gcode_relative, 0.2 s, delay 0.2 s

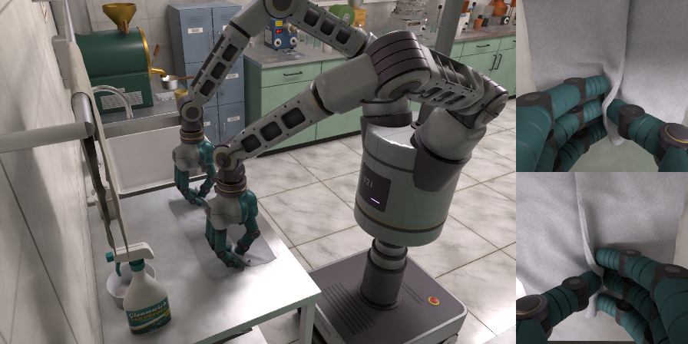R 755 -296 889, 2 1 -100, 100 4 2, 0, tips 0 -15 231, 37 5 233, 0 13 235, -37 3 233. L 749 55 889, 3 0 -100, -100 -3 -3, 0, tips 0 19 231, 37 -4 233, 0 -9 235, -37 -2 233. Camera 1034 856 1695, -36 -78 -52, -91 42 0

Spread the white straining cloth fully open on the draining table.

T1 G91 G1 X0.0 Y0.1 Z0.0 A0.0 B0.0 C0.0 S48.5
T1 M100 (thumb) 0.0 -13.6 -0.5
T1 M100 (index) 0.0 18.2 -1.9
T1 M100 (middle) 0.0 16.0 -1.0
T1 M100 (ring) 0.0 11.9 -1.9
T2 G91 G1 X0.0 Y-0.7 Z0.0 A0.0 B0.0 C0.0 S50.8
T2 M100 (thumb) 0.0 16.3 1.2
T2 M100 (index) 0.0 -12.7 -0.2
T2 M100 (middle) 0.0 -11.3 -0.7
T2 M100 (ring) 0.0 -13.0 -0.2
